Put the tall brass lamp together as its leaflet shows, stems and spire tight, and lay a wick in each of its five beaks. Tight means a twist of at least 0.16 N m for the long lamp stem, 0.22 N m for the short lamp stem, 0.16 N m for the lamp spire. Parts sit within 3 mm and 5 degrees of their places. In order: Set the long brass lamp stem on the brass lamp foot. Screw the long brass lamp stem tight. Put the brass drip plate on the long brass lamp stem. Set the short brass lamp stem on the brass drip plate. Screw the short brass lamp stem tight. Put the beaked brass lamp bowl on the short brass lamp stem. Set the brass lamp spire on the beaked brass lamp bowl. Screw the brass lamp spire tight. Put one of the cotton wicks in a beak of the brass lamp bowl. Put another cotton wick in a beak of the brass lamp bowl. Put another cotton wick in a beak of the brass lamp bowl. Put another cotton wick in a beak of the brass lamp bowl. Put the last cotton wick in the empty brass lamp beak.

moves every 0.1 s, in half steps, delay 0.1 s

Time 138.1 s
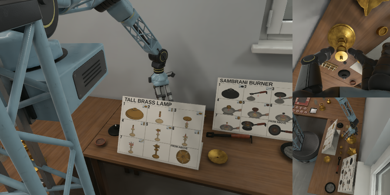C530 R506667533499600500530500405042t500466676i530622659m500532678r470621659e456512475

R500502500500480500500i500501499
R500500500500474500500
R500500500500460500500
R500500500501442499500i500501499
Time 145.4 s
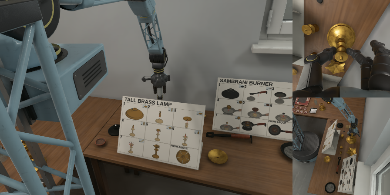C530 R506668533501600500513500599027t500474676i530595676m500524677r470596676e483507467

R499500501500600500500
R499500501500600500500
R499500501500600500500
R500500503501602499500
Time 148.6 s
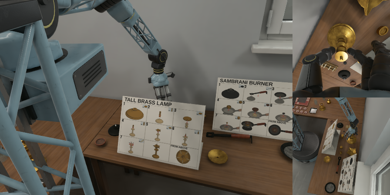C530 R506668533500600500530500405039t500468676i530600673m500530678r470601673e456512475

R500500500500498500500i500516490r500515490
R500500500500492500500i500513491r500512491
R501502501500484500500i500509492r500509493
R501500501500476500500i500505496r500506495
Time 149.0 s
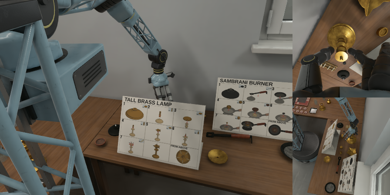C530 R506668533500600500534500406042t500466676i530621660m500532678r470620661e456512475

R501500499500468500500i500504497
R501500499500450500500
R501500499500434500500i500502498
R500500500500418500500i500501499
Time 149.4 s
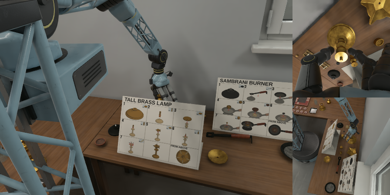C530 R506668533500600500560500420042t500466676i530624657m500532678r470624657e459511474

R500500500500408500500
R500500500500404500500
R500498500500402500500
R501498499500402500500
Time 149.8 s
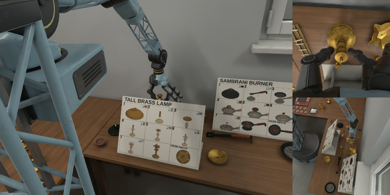C530 R506668533500600500597499476042t500466676i530625657m500531678r470624657e465509473

R500498500500400500500
R501498499499400501500
R500500500499398501500
R500500500501398501500
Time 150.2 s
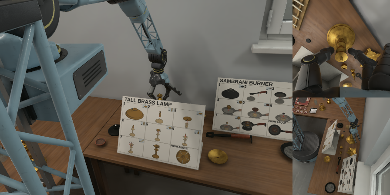C530 R506668533501600499588500548042t500466676i530625657m500531678r470624657e472507471

R500500500501400501500
R499500499500400500500
R500502500500398500500
R500502500500398500500
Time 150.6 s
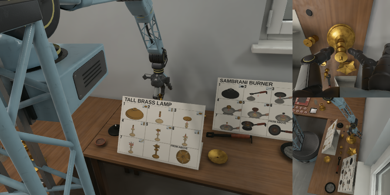C530 R506668534501600500530500595042t500466676i530625657m500531678r470624657e480507468

R501500499500400500500
R501500499500400500500
R501500499500398500500
R501500499500398500500
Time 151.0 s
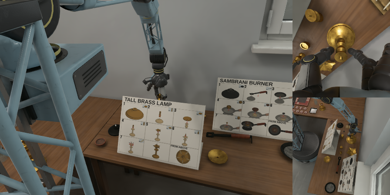C530 R506668534501600501457500590042t500466676i530625657m500531678r470624657e488507465

R500498500500402500500
R499500501500404500500
R500500500500404500500
R500500500500402500500
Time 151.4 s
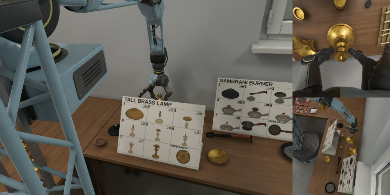C530 R506669534500600501407500538042t500466676i530625657m500531678r470624657e495509461

R501498501500404500500
R500500500500406500500
R500500500500410500500
R500500500500418500500
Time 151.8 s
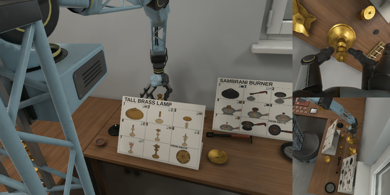C530 R506668534500600500405500468042t500466676i530625657m500531678r470624657e501511458

R500498500500430500500
R500498500501448501500
R500498500501468501500
R500500500500486500500
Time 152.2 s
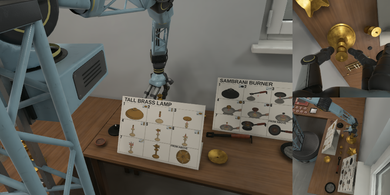C530 R506668534499600501430500429042t500466676i530625657m500531678r470624657e505513455

hold
hold
hold
Rt500504499m500498500
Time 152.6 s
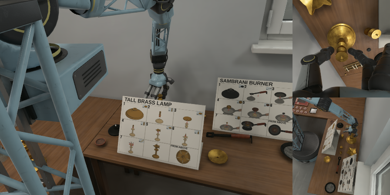C530 R506668534500600500432500426042t500466676i530625657m500531678r470624657e505514455

Rt500506499m500495500
Rt500506500
Rt500505500m500495500
Rt500504500m500495500
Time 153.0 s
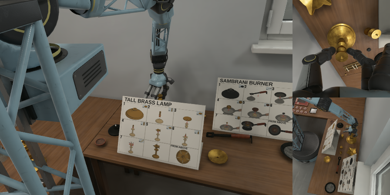C530 R506668534500600500432500426033t500471676i530625657m500527678r470624657e505514455

Rt500505500m500500501
Rt500505500m500501500
Rt500502499i500499501m500495498r500499501
Rt500504498i500494505m500488496r500494505
Rt500507497i500493506m500484495r500493506
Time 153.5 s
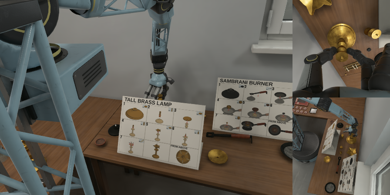C530 R506668534500600500432500426029t500475676i530624657m500526678r470624658e505514455

Ri500492506m500486496r500492506
Ri500492506r500492506
Ri500492506r500492506
Ri500492505r500492505
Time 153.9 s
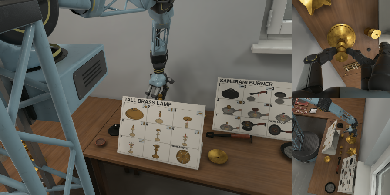C530 R506668533500600500432500426027t500475675i530614665m500525678r470614666e505514455

Ri500492505r500492505
R500498500500504500500i500492505r500492505
R500498500500514500500i500492505r500492505
R500498500500526500500i500492504r500493504
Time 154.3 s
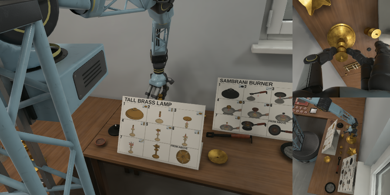C530 R506668533499600500430500428027t500475675i530604672m500525678r470604672e505514455

R500500500500542500500
R500500500500558500500i500495502
R500500500500572500500
R500500497500580500500t500508498i500497501r500498501
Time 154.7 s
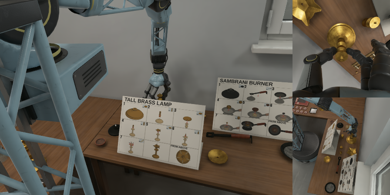C530 R506668534500600501410500456027t500475675i530597675m500524678r470599675e503513457

R500500500500582500500
R500500497500584500500
R499500499500584500500
R500500497500584500500
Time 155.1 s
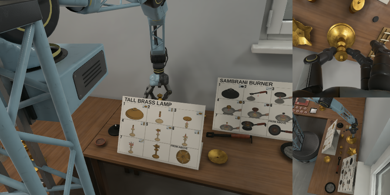C530 R506668534500600501401500515027t500474676i530594676m500524678r470597676e498510460

R499500499500584500500
R499500499499584501500
R499500501499582501500
R499500501499582499500
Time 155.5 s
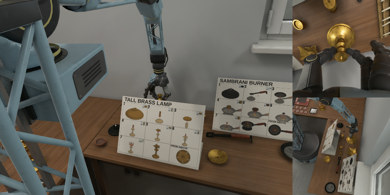C530 R506668534500600501428499570027t500474676i530594676m500524678r470597676e493508463

R500500500499584499500
R499500499500584500500
R499500499500584500500
R497500500500584500500
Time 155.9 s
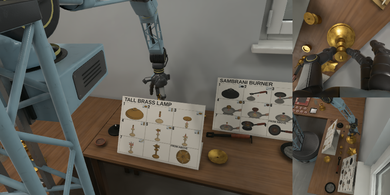C530 R506668534501600501482499598027t500474676i530594676m500524678r470597676e487507466

R497500500500582500500
R500500500500582500500
R503500500500584500500
R500500500500584500500
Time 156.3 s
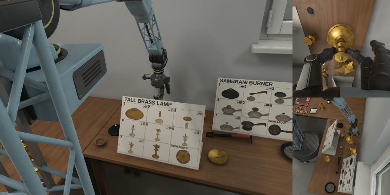C530 R506668534500600500542500591027t500474676i530594676m500524678r470597676e480507468

R500500500500584500500
R499500501500584500500
R500500500500582500500
R499500501500582500500
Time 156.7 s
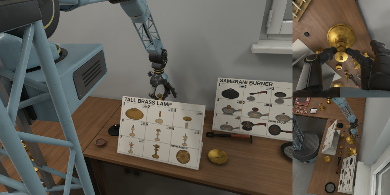C530 R506668533500600500587500550027t500474676i530594676m500524678r470597676e474507470

R500500500500584500500
R500502500500584500500
R500502497500584500500
R500500500500582500500
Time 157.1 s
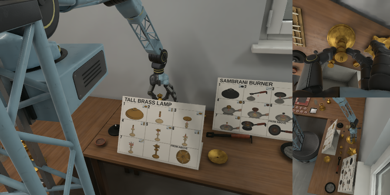C530 R506668534500600500600500491027t500474676i530594676m500524678r470597676e468508472

R500500500500582500500
R500500500500584500500
R500500497500584500500
R500500497500580500500
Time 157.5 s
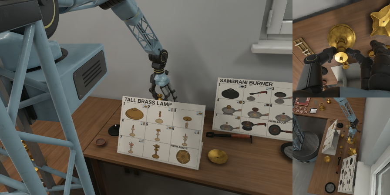C530 R506668534500600500576501435027t500474676i530594676m500524678r470597676e462510474

R499500499500570500500
R500500500499556499500
R500500500500540500500
R500500500500526500500
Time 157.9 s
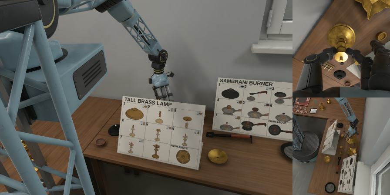C530 R506668533500600500538500407027t500474676i530594676m500524678r470597676e457512475

R500500500500512500500
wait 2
Rt500511496i500502500m500485495
Rt500517493i500503499m500476491r500501499
Rt500519492i500501500m500473489r500500499
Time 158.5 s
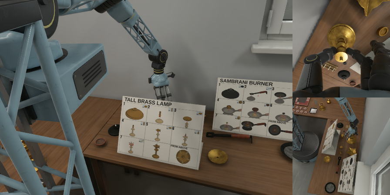C530 R506668533500600500531500405026t500474676i530596676m500524678r470597676e456512475

Rt500520492i500499500m500472489r500499500
R500500500500502500500r500498501
hold
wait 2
R499502499500504500500
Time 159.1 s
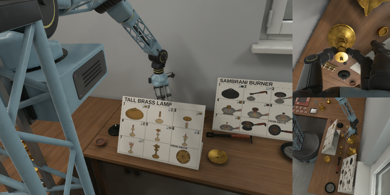C530 R506668533500600500530500405026t500475675i530595676m500524678r470595676e456513475

R499504499500506500500
R500506500500508500500
R501506499501508501500
R500506497501510501500
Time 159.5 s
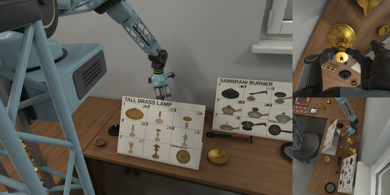C530 R506669534500600500527500404025t500475675i530595676m500524678r470595676e455513475

R500504497500510500500
R499504499500508500500
R499506499500508500500
R500506497500508500500
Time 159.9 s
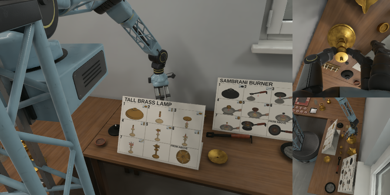C530 R506668533500600500522500402026t500475675i530595676m500524678r470595676e455513475

R500506497500508500500
R500506497500510500500
R500506497501510501500
hold
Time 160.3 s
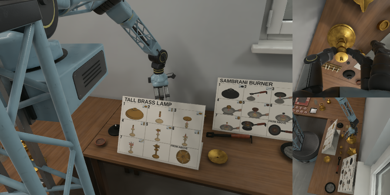C530 R506669533500600500517500401026t500475675i530595676m500524678r470595676e454514475

R501506499500504500500
R499506499500504500500
R499506499500506500500
hold
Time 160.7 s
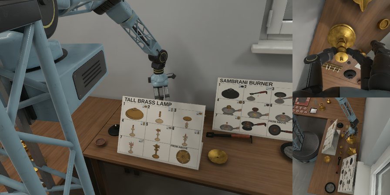C530 R506669533500600500514500401026t500475675i530595676m500524678r470595676e454514475

R500504497500504500500
hold
R501506499500504500500
R501506499501506501500
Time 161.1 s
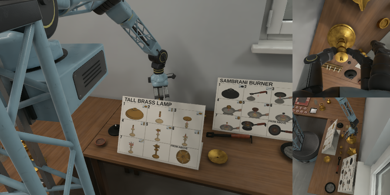C530 R506668533500600500513500401026t500475675i530595676m500524678r470595676e454514475

hold
R500506497500504500500
R499506499500504500500
R499506499500504500500
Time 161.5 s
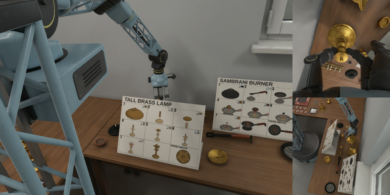C530 R506669533500600500511500401026t500475675i530595676m500524678r470595676e454514475

R501504499500504500500
R501506499500504500500
R501506499500504500500
R500506497500504500500
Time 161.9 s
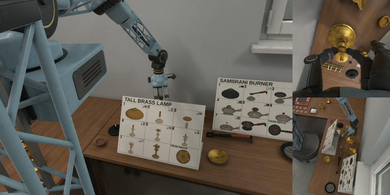C530 R506669534500600500509500400025t500475675i530595676m500524678r470595676e454514475

R501504499500506500500
R501506499500506500500
R501506499500508500500
R500504497501508501500
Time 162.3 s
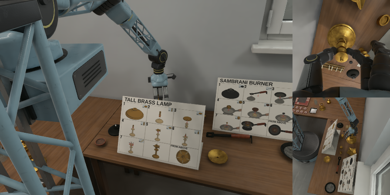C530 R506669534500600500506500400025t500476675i530595676m500524678r470595676e454514475

R500506497501508501500
R501506499500510500500
R501504499500510500500
hold
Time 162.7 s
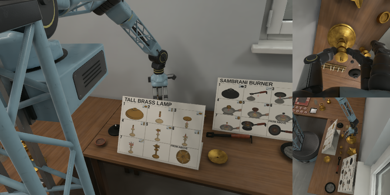C530 R506669534500600500501500400025t500476675i530595676m500524678r470595676e454514475

R500506497500504500500
R500506497500504500500
R499506499500506500500
hold
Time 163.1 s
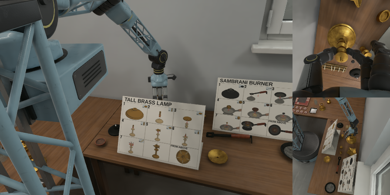C530 R506669534499600500499500400025t500476675i530595676m500524678r470595676e453514475

hold
R501506499500504500500
hold
R501504499500504500500
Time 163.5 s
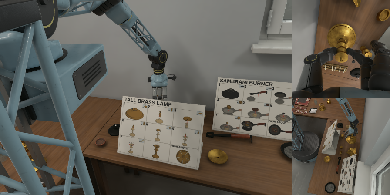C530 R506669534500600501497501400025t500476675i530595676m500524678r470595676e453514475

R500504497500504500500
R500506497500504500500
R501506499499504501500
R501506499499506501500
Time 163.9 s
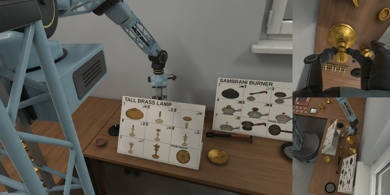C530 R506669534500600501495501400025t500476675i530595676m500524678r470595676e453514475

hold
R500504497500504500500
R500504497500504500500
R500506497500504500500
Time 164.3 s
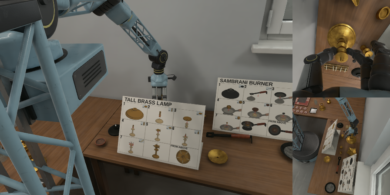C530 R506669534499600500493500400025t500476675i530595676m500524678r470595676e453515475

R500506497500504500500
R500506497500506500500
R501504499500508500500
R500506497500510500500
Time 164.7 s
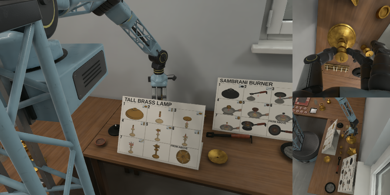C530 R506669534499600501491501400025t500476675i530595676m500524678r470595676e453515475

R500506497500510500500
R500504497500510500500
R501504499499510501500
R501506499499508501500
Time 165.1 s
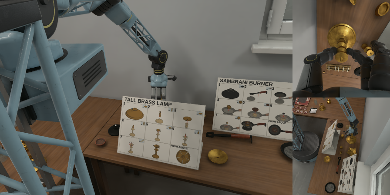C530 R506669534499600501485501401025t500476675i530595676m500524678r470595676e452515475

R500500500500500500500
hold
hold
hold
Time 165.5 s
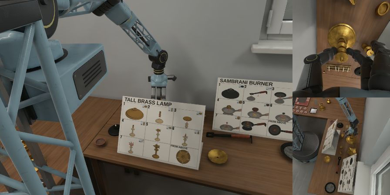C530 R506669534499600501485500401025t500476675i530595676m500524678r470595676e453515475

hold
Rt500515494i500499500m500471488r500499500
Rt500508499i500499501m500486496
Rt500482508i500498501m500506504r500498501
Rt500453508i500497502m500539507r500497502
Rt500440501i500496501m500560501
Rt500450494i500497501m500551496
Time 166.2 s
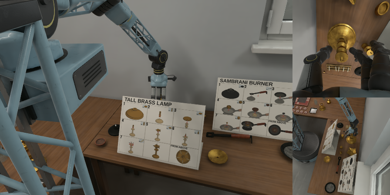C530 R506669534499600501485500401076t500448684i530593677m500548685r470593678e453515475

Rt500470492m500530493
Rm500513496r500499500
Rt500494498
R500498500i500498500m500500499r500498499
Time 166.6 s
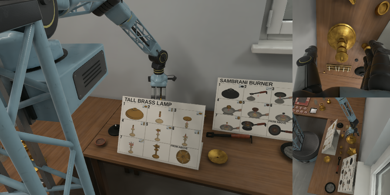C530 R506669534499600501485500401152t500410677i530590678m500589679r470591678e452515475

R500490500t500503499i500495500m500495499r500495499
R500478500t500507499i500492500m500492500r500493500
R500456500t500509499i500490500m500491500r500491500
R501434499t500510499i500490500m500491500r500490500
